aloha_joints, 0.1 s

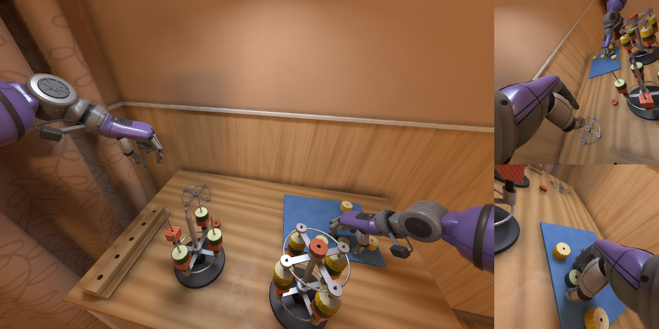R joints 84 75 -100 105 82 -28 -7, 429 -294 31, 0 0 -100, 80 60 -1, 46, tips 15 16 124, 23 77 125, 6 77 125, -10 40 66. L joints -55 121 64 81 139 -56 -64, 524 261 261, 13 -10 -99, -36 92 -14, 10, tips 15 -29 124, 15 -65 125, 7 -43 74, -10 -40 66. Torso joints 521. Base. Camera 114 0 535, 82 0 -57, 0 -100 0
[-0.964, 2.106, 1.120, 1.415, 2.424, -0.984, -1.115, 0.10, 0.015, -0.029, 0.124, 0.015, -0.065, 0.125, 0.007, -0.043, 0.074, -0.010, -0.040, 0.066, 1.460, 1.302, -1.748, 1.827, 1.425, -0.489, -0.114, 0.48, 0.015, 0.016, 0.124, 0.023, 0.077, 0.125, 0.006, 0.077, 0.125, -0.010, 0.040, 0.066, 0.521, 0.000, 0.000, 0.000]

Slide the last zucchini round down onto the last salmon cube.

[-0.964, 2.106, 1.120, 1.415, 2.424, -0.984, -1.115, 0.10, 0.015, -0.029, 0.125, 0.015, -0.065, 0.125, 0.006, -0.043, 0.074, -0.010, -0.040, 0.066, 1.460, 1.303, -1.748, 1.827, 1.425, -0.490, -0.114, 0.40, 0.015, 0.024, 0.124, 0.023, 0.074, 0.125, 0.006, 0.073, 0.125, -0.010, 0.041, 0.066, 0.521, 0.000, 0.000, 0.000]
